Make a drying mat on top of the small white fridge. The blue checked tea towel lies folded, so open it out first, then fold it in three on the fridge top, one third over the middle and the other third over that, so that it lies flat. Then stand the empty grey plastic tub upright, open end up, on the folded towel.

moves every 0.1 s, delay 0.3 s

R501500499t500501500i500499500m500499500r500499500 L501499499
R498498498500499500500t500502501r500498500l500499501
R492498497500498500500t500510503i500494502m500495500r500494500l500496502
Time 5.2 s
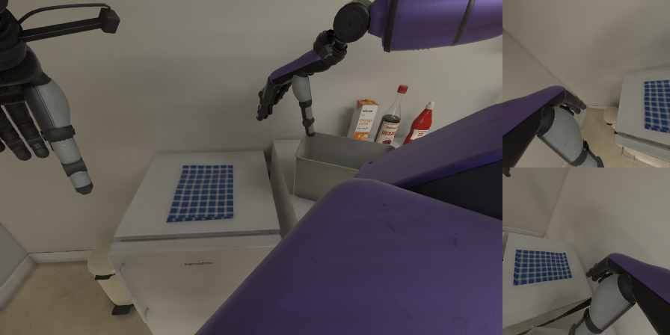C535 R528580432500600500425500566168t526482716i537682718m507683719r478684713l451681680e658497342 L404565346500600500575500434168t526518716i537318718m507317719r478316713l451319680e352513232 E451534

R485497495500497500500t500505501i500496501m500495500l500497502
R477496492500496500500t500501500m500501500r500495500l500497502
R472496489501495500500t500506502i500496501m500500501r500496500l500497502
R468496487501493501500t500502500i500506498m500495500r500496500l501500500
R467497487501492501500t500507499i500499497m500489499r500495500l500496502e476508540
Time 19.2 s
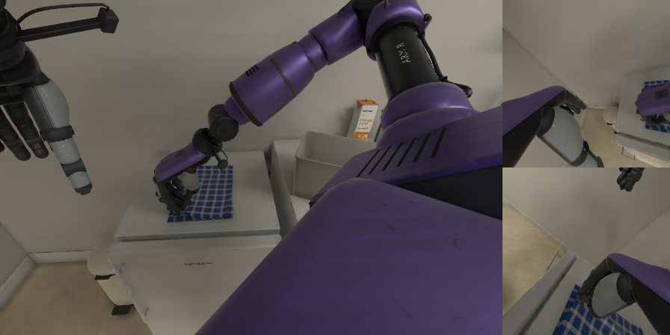C535 R440641392498600500400498493000t526577715i536599719m507597717r478595713l451599691e577499401 L404565345500600500575500434168t526518716i537318718m507317719r478316713l451319680e352513232 E451534

R505490503
R505490503500501499500
R506491503500502499500
R505492503
R504494502500501499500
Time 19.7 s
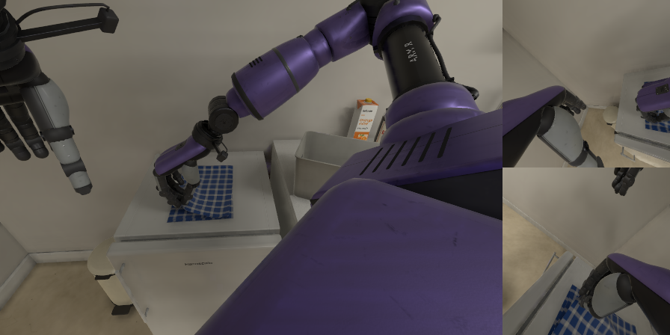C535 R441635394499600500400499495000t526577715i536599719m507597717r478595713l451599691e582499400 L404565345500600500575500434168t526518716i537318718m507317719r478316713l451319680e352513232 E451534

R503496501
hold
R502499499
hold
hold
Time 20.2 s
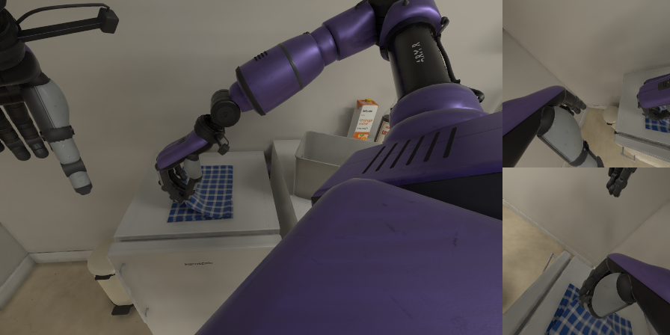C535 R443632395500600500400500497000t526577715i536599719m507597717r478595713l451599691e585499399 L404565345500600500575500434168t526518716i537318718m507317719r478316713l451319680e352513232 E451534

R501499499
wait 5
R504495501500501500500
R507490503500502500500
R512485506501504500500
R516482509501505500500
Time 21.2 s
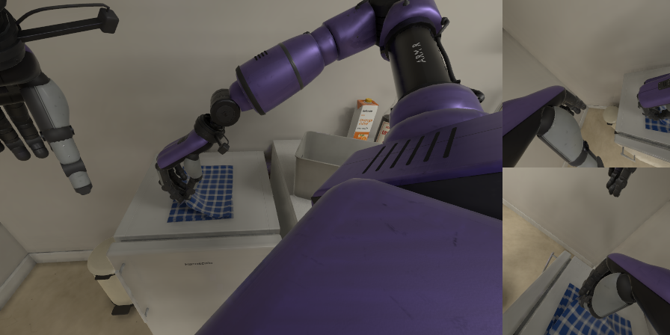C535 R443632395500600500400500497000t527577715i536599719m507597717r478595713l451599691e585499399 L404565345500600500575500434168t526518716i537318718m507317719r478316713l451319680e352513232 E451534

R518479512500506500500
R520478514500506499500e510499497
R521480516500507498500
R521483516500507497500
R522488516500507497500
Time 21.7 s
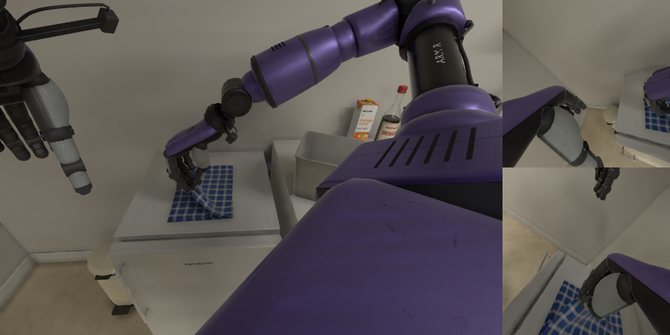C535 R450623401498600500400498506000t527577715i536599719m507597717r478595713l451599691e596499396 L404565345500600500575500434168t526518716i537318718m507317719r478316713l451319680e352513232 E451534

R523492517501508497500
R524495518501508497500
R526497518501508497500
R526498519501508497500
R527499519500509497500e497493497
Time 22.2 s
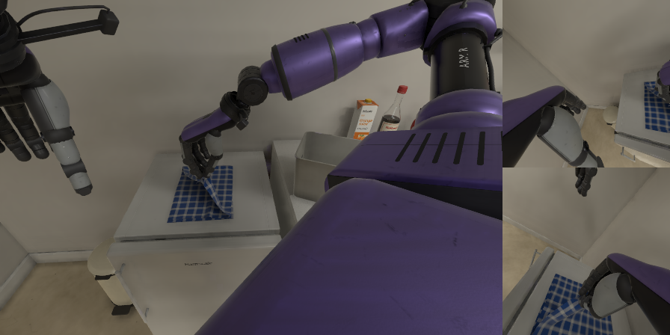C535 R462617410497600500402498521000t527577714i536599719m507597717r478595713l451599691e613502391 L404565345500600500575500434168t526518716i537318718m507317719r478316713l451319680e352513232 E451534

R527499519500509497500
R527500520501509497500
R529501521501509497500
R530503521501510496500e493487498
R528504519501509496500
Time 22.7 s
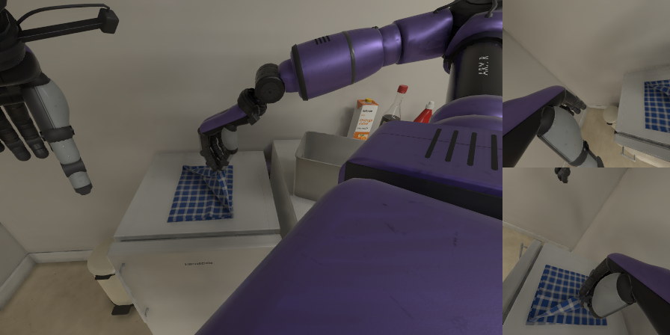C535 R474616420497600499407497537000t527577714i536599719m507597717r478595713l451599691e625507386 L404565345500600500575500434168t526518716i537318718m507317719r478316713l451319680e352513232 E451534

R524503517501508496500
R519503513501506497500
R515503509501504497500e484489506
R510501504501502497500
hold
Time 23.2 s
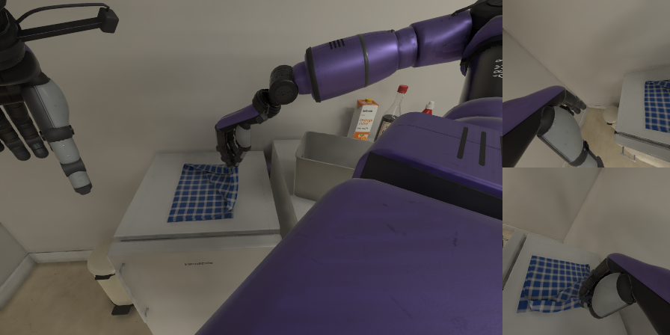C535 R485618428498600499413498550000t527577714i536599719m507597717r478595713l451599691e631507382 L404565345500600500575500434168t526518716i537318718m507317719r478316713l451319680e352513232 E451534

hold
hold
hold
hold
hold
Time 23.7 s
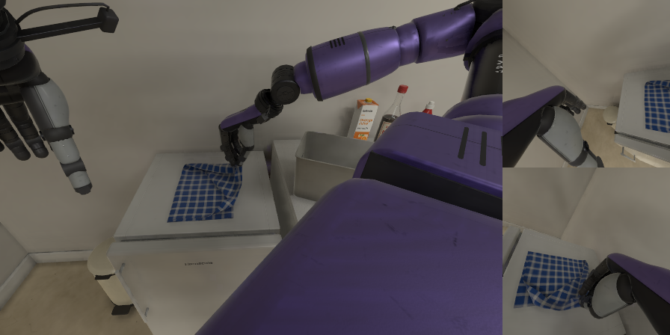C535 R487619430500600500415500552000t527577714i536599719m507597717r478595713l451599691e630503380 L404565345500600500575500434168t526518716i537318718m507317719r478316713l451319680e352513232 E451534

R503498499
hold
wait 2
L503502502500502500500t500498500i500501500m500501500r500502500l500501501e498504500
L506505506500505500500t500492502i500504501m500502500r500506500l500504502e499502500
L509510510500507500500t500495501i500506501m500505500r500505500l500503502
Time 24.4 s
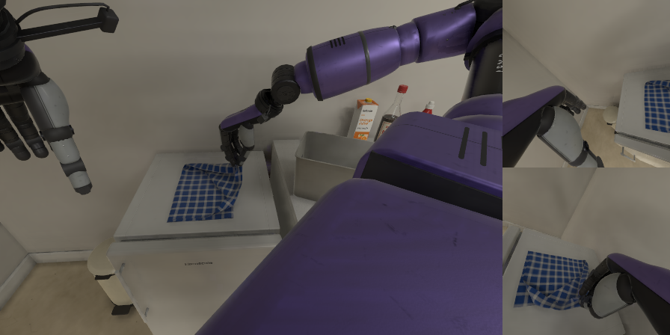C535 R487619430500600500415500552000t527577714i536599719m507597717r478595713l451599691e630503380 L404565345500600500575500434168t526518716i537318718m507317719r478316713l451319680e352513232 E451534

L512513515501510500500t500493501i500507501m500509500r500508500l500504502
L513517519501512500500t500495500i500505500m500511500r500505500l500505503
L514520520501513500500t500492500i500507500r500508500
L515523521502514500500t500494500i500506500m500501500l500505502
L515523521503514500500t500493501m500502500r500507500l501506503
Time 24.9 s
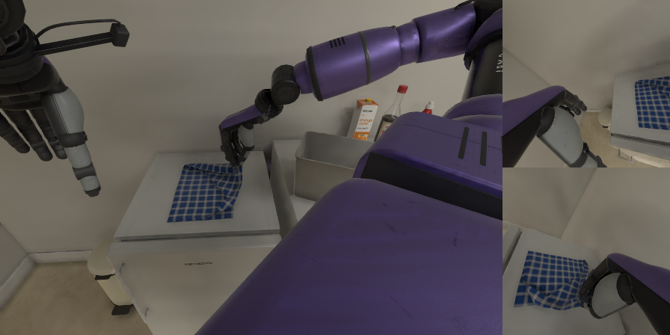C535 R487619430500600500415500552000t527577714i536599719m507597717r478595713l451599691e630503380 L407570351500600499566499425157t527509718i537326720m507325719r478325713l451325683e353514233 E451534

L515524521503514499500t500498500m500504500r500503500l500498499
L515524521502514499500t500491500i500509500m500512500r500510500l500503502
L514524520502513499500t500491499i500511500m500512500r500512500l500506503
L514523519503513499500t500491499i500510499m500512500r500512500l500505502
L515524519504513499500t499490500i500510500m500512500r500512500l501508503
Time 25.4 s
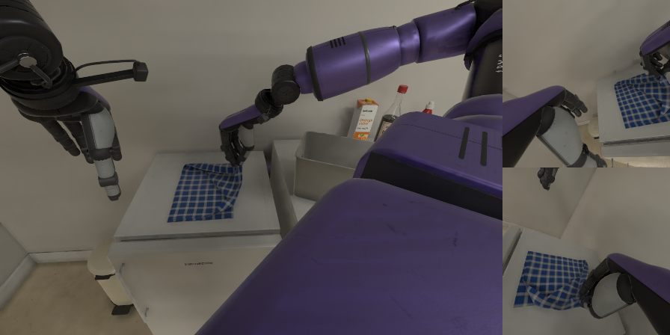C535 R487619430500600500415500552000t527577714i536599719m507597717r478595713l451599691e630503380 L416584364499600497541498409136t527498718i537336720m507336719r478336713l451330685e354524240 E451534

L515525519504513499500t499489500i500512500m500512500r500508500l500512503
L514527520503514499500t500489500i500512500m500512500r500511500l499512501
L514529521503514499500t500491500i500512500m500512500r500508500l499508499
L514530523503514499500t500490500i500512500m500512500r500512500l499504498
L514529523504514499500t500491500i500512500m500507500r500508500l500509499e505527509
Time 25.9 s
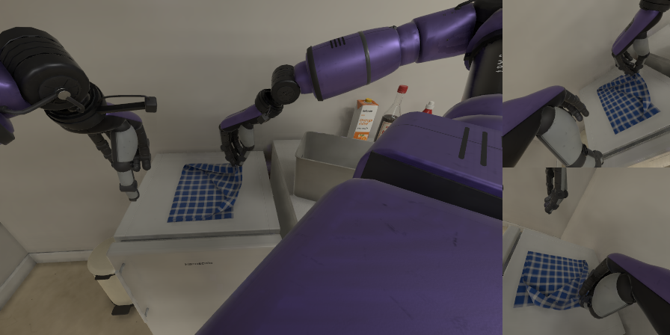C535 R487619430500600500415500552000t527577714i536599719m507597717r478595713l451599691e630503380 L423596374499600498518498402102t526482718i537354720m507354719r478353713l453350693e356533244 E451534

L514529523504514499500t500491500i500505500m500505500r500511500l500512500e506513507
L513530521504513499500t500491500i500507500m500508500l500512500e507515508
L511530519504512499500t500490500m500511500l500511500
L510532516505511498500t500490500i500508500m500507500r500505500
L508533512505510498500t500497500m500505500r500505500l500505500
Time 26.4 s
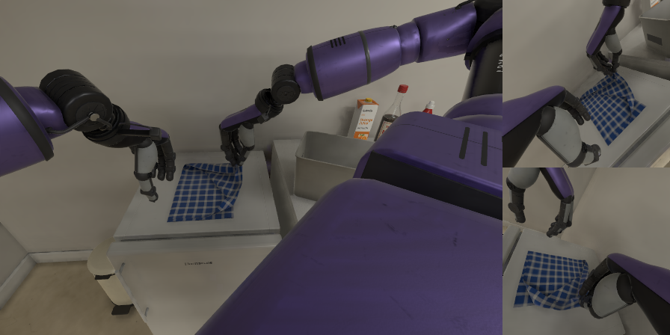C535 R488619430500600500415500552000t527577714i536599719m507597717r478595713l451599691e630503380 L430612386499600497489497401072t526467718i537370719m507369719r478370713l452365691e361541250 E451534

L507533508504509499500t500497500i500505500m500505500r500505500l500505500
L504531506504507499500t500497500i500505500r500505500
L502528504503505499500t500496500r500504500
L501522502503503499500t500495499i500503499m500502499
L501515500t501490498i500505499m500503499
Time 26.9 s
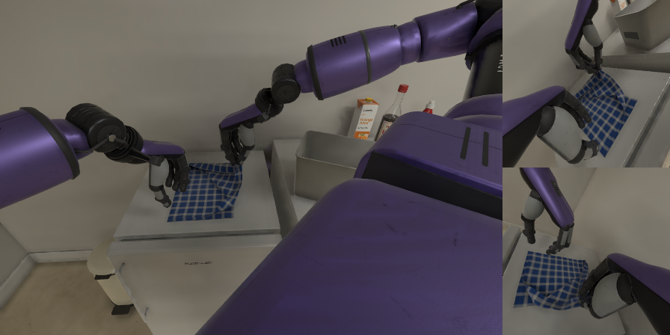C535 R487618430500600500415500552000t527577714i536599719m507597717r478595713l451599691e630503380 L435631394500600500467500406049t526457718i536381720m507382719r478379713l452378691e366555255 E451534

L501507499502500500500t500499500i500499500m500499500
hold
Lm500498501
hold
Lt500501500
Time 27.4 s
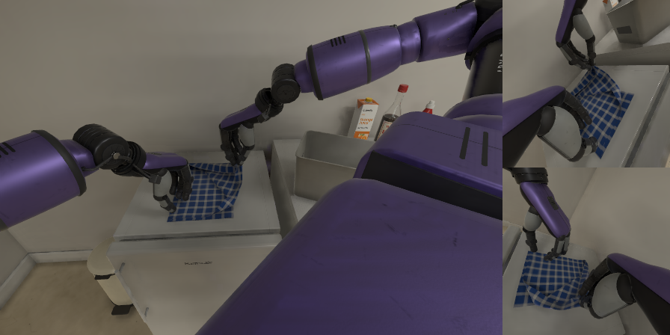C535 R488618430500600500415500552000t527577714i536599719m507597717r478595713l451599691e630503380 L435638395501600502464503407040t527450717i536384719m507383719r478382713l452378691e366561255 E451534

hold
L502499498
L502498497
hold
hold
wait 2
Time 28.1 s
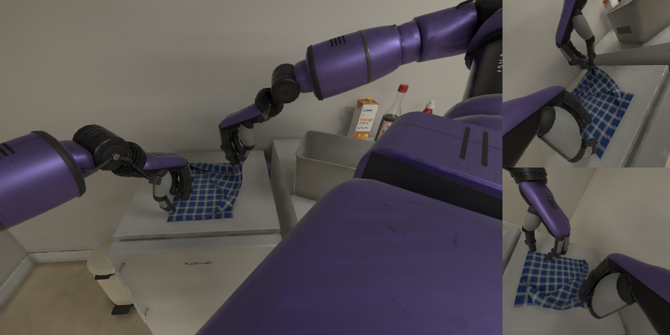C535 R488618430500600500415500552000t527577714i536599719m507597717r478595713l451599691e630503380 L435638395501600503464503407045t526453717i536383719m507382719r478382713l452378691e365560254 E451534

L501501500
L501503500
L501505500
L501505499500500500500
L501504499
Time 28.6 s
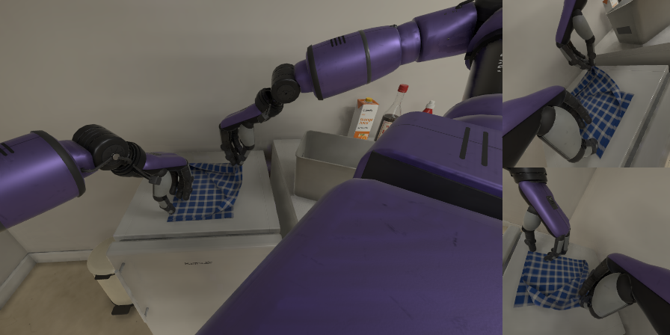C535 R488618430500600500415500552000t527577714i536599719m507597717r478595713l451599691e630503380 L435638395501600503464503407045t526453717i536383719m507382719r478382713l452378691e365561255 E451534

L501504499500500500500
L501504499
L501505499
L500504499500500500500
L500504499
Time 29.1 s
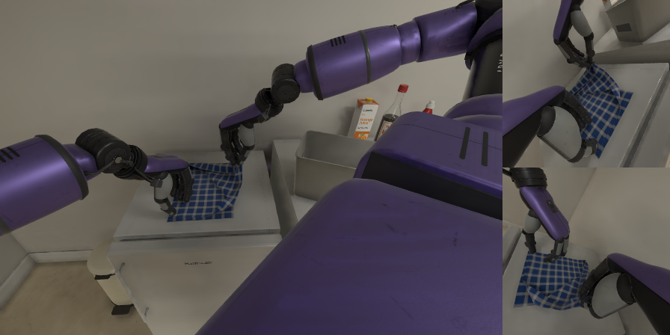C535 R488618430500600500415500552000t527577714i536599719m507597717r478595713l451599691e630503380 L435641395501600502464502407045t526453717i536383719m507382719r478382713l452378691e366562255 E451534

L501504499
L501504499
L501504499
L501499499
hold
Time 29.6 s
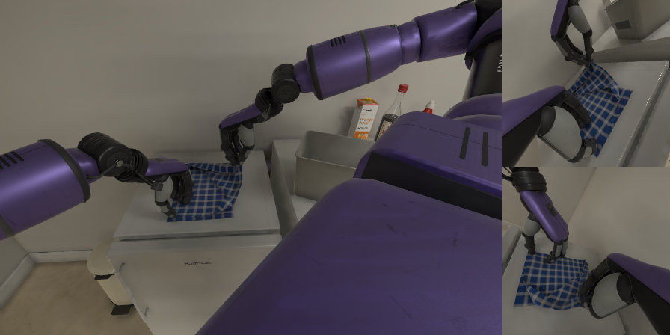C535 R488618430500600500415500552000t527577714i536599719m507597717r478595713l451599691e630503380 L435644395501600502464502407045t526453717i536383719m507382719r478382713l452378691e366564255 E451534

hold
Lt500500501
hold
R502499499
hold
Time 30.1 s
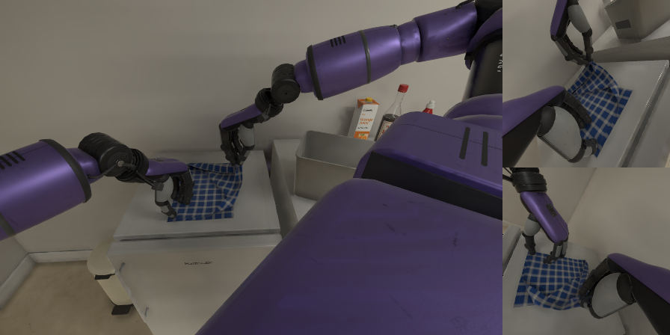C535 R488619430500600500415500552000t527577714i536599719m507597717r478595713l451599691e630503380 L435644395501600502464502407045t526453717i536383719m507382719r478382713l452378691e367564255 E451534

Lt500497499m500501500r500506500l500506500
Lt501493499i500502500m500502500
Lt500498499i500499500m500500499
Lt501492498i500503499m500502499
Lt500501500i500503500m500503500r500498500l500498500
Lt500497500i500502500m500501500r499500500l500501500
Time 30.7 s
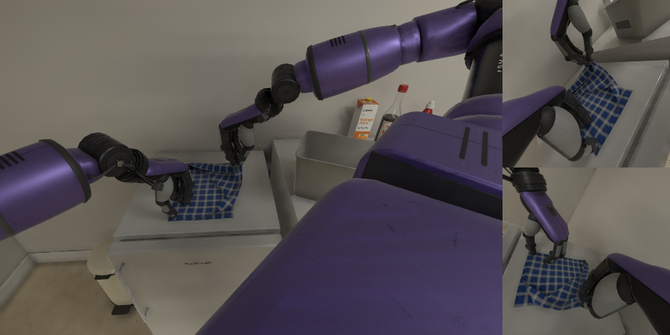C535 R488619430500600500415500552000t527577714i536599719m507597717r478595713l451599691e630503380 L435644395501600502464502407039t527449717i536384719m507384719r478387713l452383691e366564255 E451534

Lt501488497i500506499m500502499r500501500
Lt499503501i500501500m500501500r500499500l500499500
L501500499t500501500i500501500r500503500l500502500
Lt499507502i500499501m500501501r500501500l500501500
L501500498t500498500i500501500m499500500r500503500l500503500
